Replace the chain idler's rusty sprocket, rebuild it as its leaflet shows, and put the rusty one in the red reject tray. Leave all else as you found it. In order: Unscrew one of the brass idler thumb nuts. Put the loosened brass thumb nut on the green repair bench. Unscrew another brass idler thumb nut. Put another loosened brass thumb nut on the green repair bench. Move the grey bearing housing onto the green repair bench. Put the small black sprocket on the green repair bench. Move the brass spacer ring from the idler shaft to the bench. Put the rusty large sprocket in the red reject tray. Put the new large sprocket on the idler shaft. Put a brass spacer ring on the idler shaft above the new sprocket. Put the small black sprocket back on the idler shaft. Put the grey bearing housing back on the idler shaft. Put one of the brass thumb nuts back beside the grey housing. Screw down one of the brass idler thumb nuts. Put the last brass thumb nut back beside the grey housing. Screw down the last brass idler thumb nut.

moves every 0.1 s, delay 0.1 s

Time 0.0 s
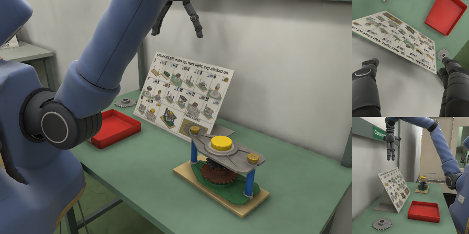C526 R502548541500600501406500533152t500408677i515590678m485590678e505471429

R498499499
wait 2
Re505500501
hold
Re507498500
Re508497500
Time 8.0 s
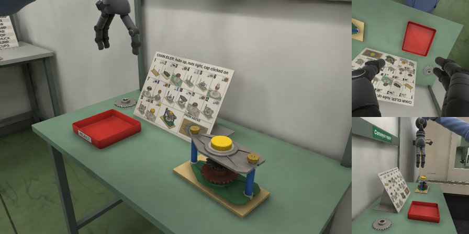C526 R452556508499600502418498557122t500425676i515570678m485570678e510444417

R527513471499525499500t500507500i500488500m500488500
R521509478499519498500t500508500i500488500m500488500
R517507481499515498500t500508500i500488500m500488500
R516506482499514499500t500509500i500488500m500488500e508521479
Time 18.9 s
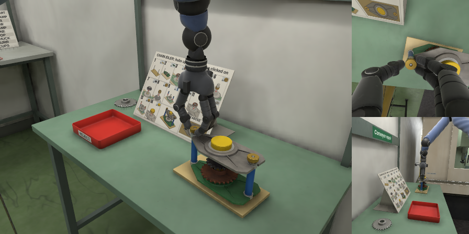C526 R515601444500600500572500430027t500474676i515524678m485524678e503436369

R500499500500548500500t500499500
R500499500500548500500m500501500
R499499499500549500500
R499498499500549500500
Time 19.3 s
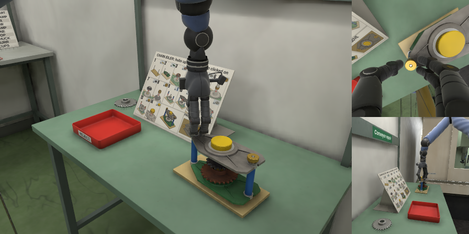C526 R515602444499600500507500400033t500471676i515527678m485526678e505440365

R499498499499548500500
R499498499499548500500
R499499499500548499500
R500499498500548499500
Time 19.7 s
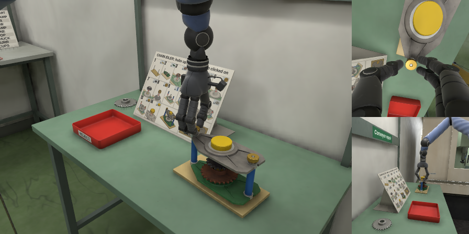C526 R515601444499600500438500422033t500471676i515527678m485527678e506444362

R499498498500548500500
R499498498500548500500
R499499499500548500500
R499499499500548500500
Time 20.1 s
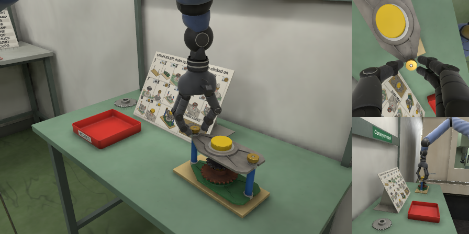C526 R516601444500600501401500483033t500471676i515527678m485527678e507447359

R499499499500549500500
R498499499500549500500
R498499499500548500500
R498498498500548500500e504512494
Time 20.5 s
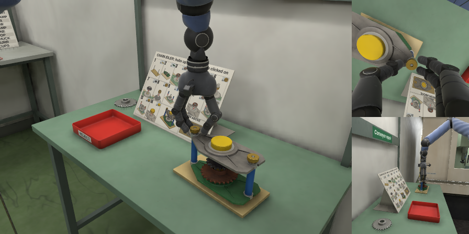C526 R516602444500600501416500554033t500471676i515527678m485527678e508450356

R498498498500548500500
R498498499500548500500
R498499499500548500500
R498499500500549500500
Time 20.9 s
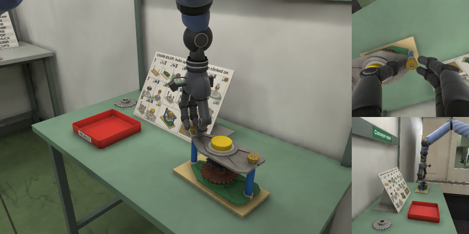C526 R516601444500600500473500596033t500471676i515527678m485527678e508453353

R497498500500549500500
R498498499500548500500
R498499499500541500500
R498499500500532500500
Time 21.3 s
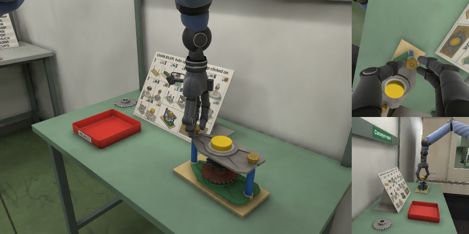C526 R515601443501600500544500590033t500471676i515527678m485527678e509456352

R498499500500520500500
hold
R499498500500501500500
hold
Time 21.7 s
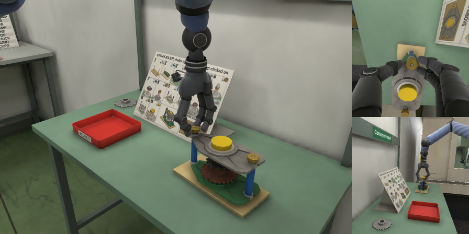C526 R515602443500600500570500571033t500471676i515527678m485527678e510457351

Rt500501500i500499500m500499500
R499499499500499500500t500509500i500491500m500490500
R498499498500497500500t500511500i500489500m500488500
R498499498500491500500t500508500i500493500m500493500
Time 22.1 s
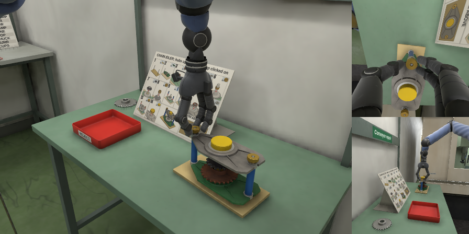C526 R515602443500600500570500572024t500476676i515523678m485522678e510457351

R498499499500484500500t500502498i500497498m500498498
R499499499500473500500t500509495i500490496m500493496e501501501
R499499499500461500500t500517491i500484493m500486493
R500498499500454500500t500516493m500487495
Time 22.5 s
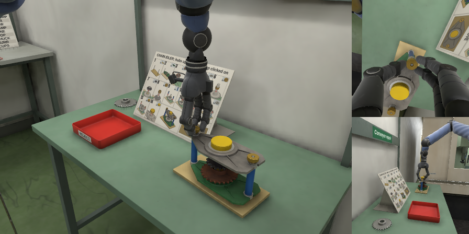C526 R515602443500600500544500590019t500479675i515522678m485520677e509457351

R500497498500452500500t500517493i500483494m500485495
R500497498500452500500
R500498499500452500500
R500498499500453500500
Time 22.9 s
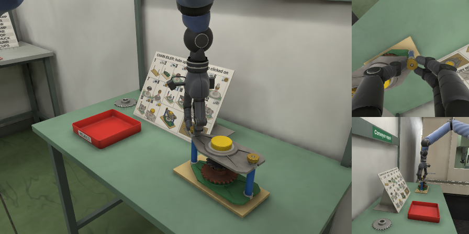C526 R516602444500600500474500597018t500480675i515522677m485520677e509454353

R500498499500452500500
R500498499500452499500
R499498499500453499500e499496505
R499498499500453500500
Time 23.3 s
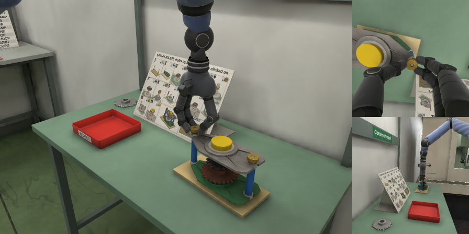C526 R516602444500600500417500556018t500480675i515521677m485520677e508450356

R499497499500452500500
R499497498500452500500
R499498498500452500500
R498498498500453499500
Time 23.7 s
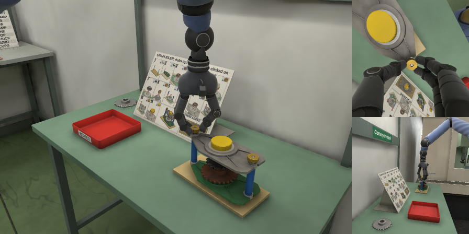C526 R516602445499600500401499487018t500480675i515521677m485519677e507448358

R498498498500453499500
R499498499500453500500
R499498499500452500500
R499498498500453500500e500496506
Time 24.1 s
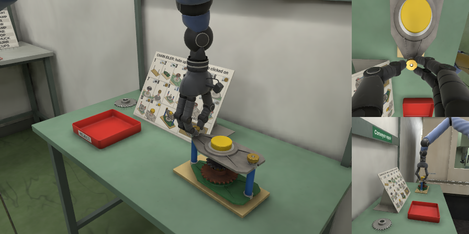C526 R515602445499600500433500425018t500479675i515521677m485519677e506444362

R499498498500453499500
R499498498500453499500
R499498498500452500500
R499498498500452500500
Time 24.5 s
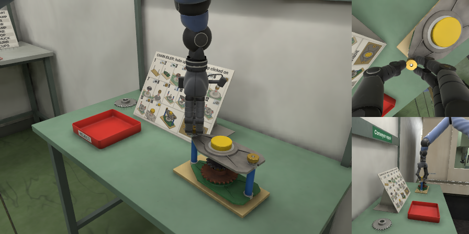C526 R515602445500600500498500400018t500479675i515520677m485519677e505441365

R499498498500452500500
R498498498500453500500
R498498498501453500500
R498498498501452500500
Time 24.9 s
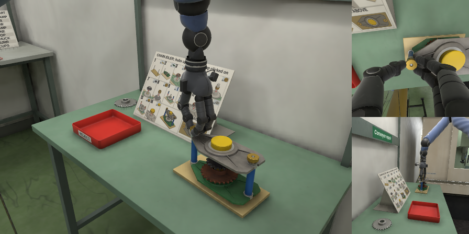C526 R515602444500600499564500423018t500479675i515520677m485518677e504437368

R498498497500452500500
R498498497500455500500
R499498498500463500500
R499498498500472500500
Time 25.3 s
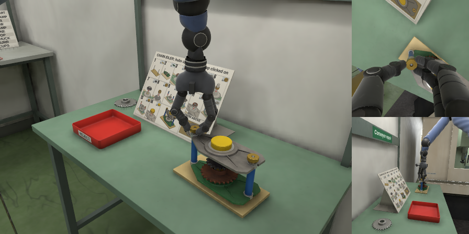C526 R515602444500600499598500482018t500479675i515521677m485519677e502433372

R499498498500485500500
hold
hold
R499499499501503500500t500513495i500489496m500491496
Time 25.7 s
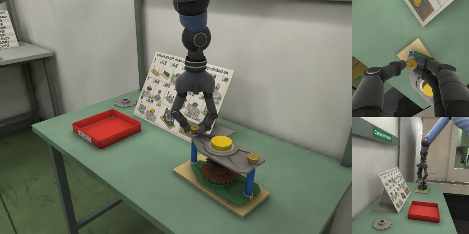C526 R515602444500600499600500501018t500479675i515520677m485518677e501432373

R499499499500508500500t500504499i500497499m500497499
R500498499500518500500t500499500i500501500m500501500
R500499500500529500500t500498500i500502500m500502500
R499499500500539500500t500497500i500503500m500503500
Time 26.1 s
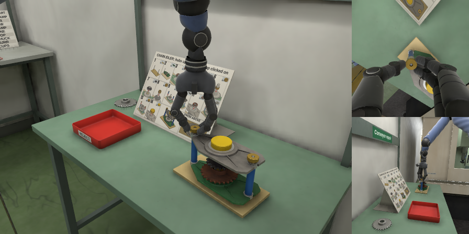C526 R515601444500600500598500482021t500477676i515522678m485520677e501433372

R499498501500546500500t500497500i500504500m500503500
R500498500500548499500
R500499500500548499500m500502500
R499499500500548500500t500499500m500503500
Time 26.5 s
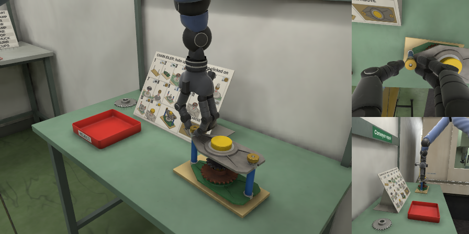C526 R515602444500600500565500424028t500474676i515525678m485523677e503436369

R499498500500549500500m500503500
R500498500500549500500t500499500i500501500
R500498499500548500500
R499498499500548500500t500499500m500501500
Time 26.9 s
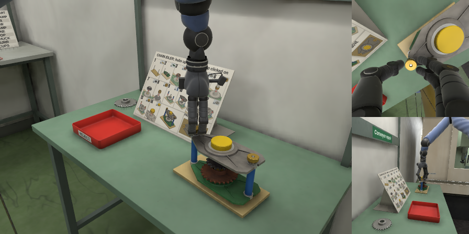C526 R515601444499600500497500400030t500473676i515526678m485526678e504440365

R499498499500548500500t500499501
R500499499500549500500e506514492
R500499499500548500500
R499499498499548500500
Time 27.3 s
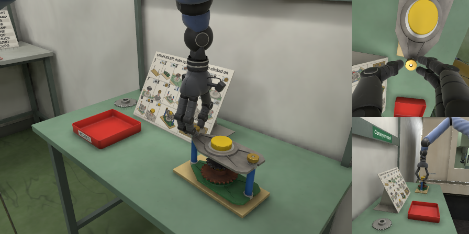C526 R515601444499600501431500428032t500472677i515527678m485526678e506443361

R499498499499548500500
R499498499500548500500
R499498499500549500500
R499499498500549500500
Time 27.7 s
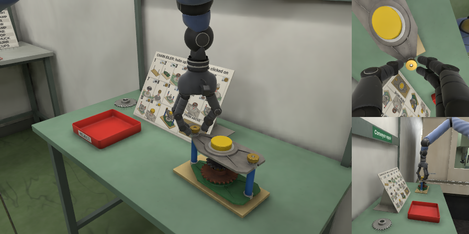C526 R516601444500600501400500492032t500472677i515527678m485527678e507447358

R499499498500548500500
R498499499499548500500
R498499499499548500500
R498498499500549500500
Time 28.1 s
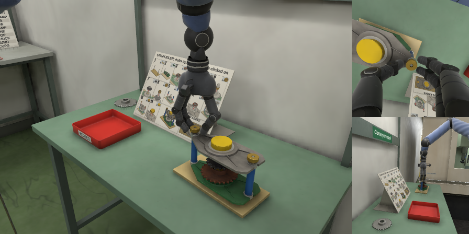C526 R516601444500600500421500561032t500472677i515527678m485527678e508450356

R498498499500548500500
R498498499500549500500
R498499499500549500500e504512495
R498499499500548500500
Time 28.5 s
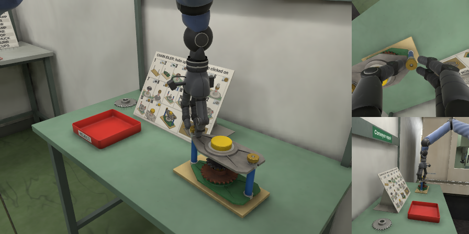C526 R515601444500600500483500598032t500472677i515527678m485527678e508453354

R498499500500548500500
R498499500499548500500
R498498500500541500500
R498498500500532500500
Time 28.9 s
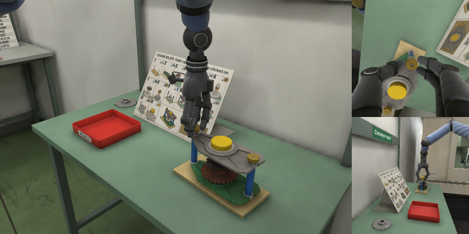C526 R515602444500600500551500586032t500472677i515527678m485527678e509457352

R498498499500520500500
hold
hold
R499499499500498500500t500502500i500499501
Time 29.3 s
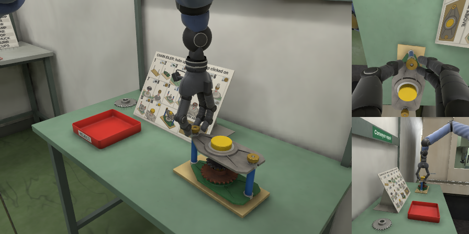C526 R515601444500600500570500571032t500472677i515527678m485527678e510458351

R499499499500496500500t500511500i500491501m500491501
R499499499500490499500t500512499i500489500m500489500
R499499499500481499500t500506499i500494499m500489500
R499498498500469500500m500499499
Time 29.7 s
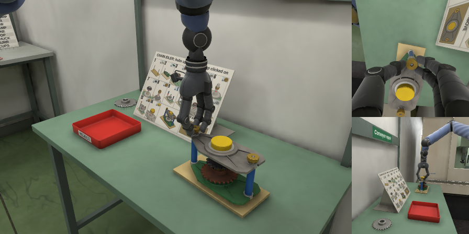C526 R515601443500600500562500579020t500479677i515522679m485521679e509457351

R499498499500458500500t500510496i500491496m500494497e499497502
R499499499500453500500t500517493i500484494m500488495
R499499499500453500500t500522490i500480492m500483493
R499498499500452500500t500521491i500481493
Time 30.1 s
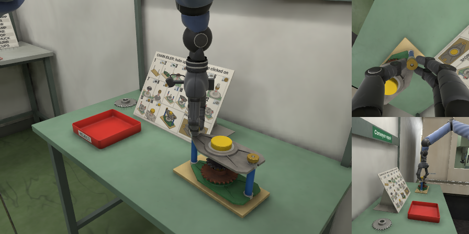C526 R516602443500600500504500600018t500481676i515522678m485520678e509455352

R499498499500452500500
R499498499500453500500m500484494
R499498499500452500500
R499498499500452500500
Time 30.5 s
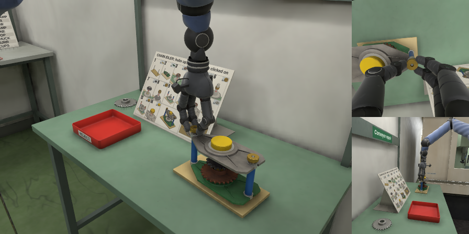C526 R516602444500600500438500578017t500481676i515522678m485520678e508452354

R499498499500452500500e501498506
R499498499500452500500
R499498499500452500500
R499498499500452499500
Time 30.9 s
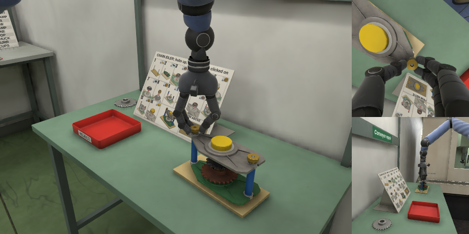C526 R516602444500600501402499518017t500481676i515522678m485520678e507449357

R498498499500453499500
R498497499500452500500
R499497499500452500500
R498498499500452500500
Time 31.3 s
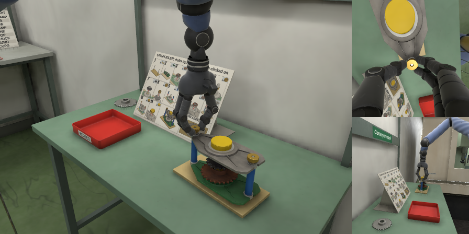C526 R516601445499600500414500449017t500481676i515521678m485520678e507446360

R498498498500453500500
R499498498500452500500
R499498498500452499500
R499498498500453499500
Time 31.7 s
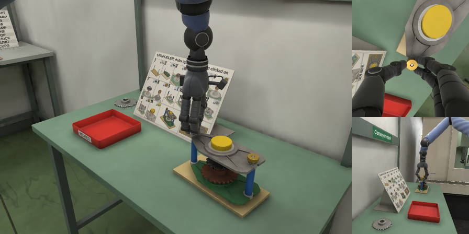C526 R515601445499600500469500405017t500481676i515521678m485520678e506442364

R499498498500452500500
R499498498500452500500
R499498498501452500500e498496504
R499497498501452500500
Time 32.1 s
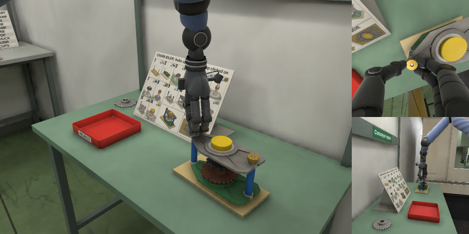C526 R515601445500600500539500408017t500481676i515521678m485519678e504438367

R499497498500453500500
R499498498500453500500
R499498498500452500500
R499498498500456500500
